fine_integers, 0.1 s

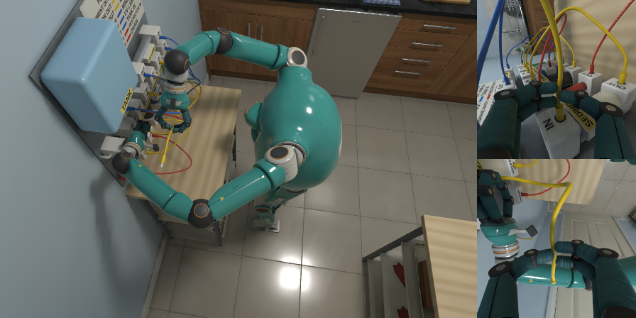R 408 207 1264, 10 44 -89, -98 -9 -15, 0, tips 0 -12 129, 12 5 131, -12 5 131. L 556 142 1147, 8 -88 -47, 16 48 -86, 0, tips 0 11 130, 12 -6 131, -12 -6 131. Base. Camera 104 743 2109, 7 -48 -88, -99 -15 0
40794,20704,126413,-20376,17913,3121,0,0,-1175,12922,1152,528,13052,-1151,527,13059,55591,14240,114714,1435,25672,-15274,0,0,1125,13031,1151,-591,13065,-1152,-573,13118,0,0,0

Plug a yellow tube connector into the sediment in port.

40721,20712,126404,-20375,17905,3128,0,0,-537,12521,1151,55,12763,-1152,-13,12734,55376,14184,114713,1446,25695,-15285,0,0,624,12681,1151,-341,12865,-1152,-323,12868,-10,1,1
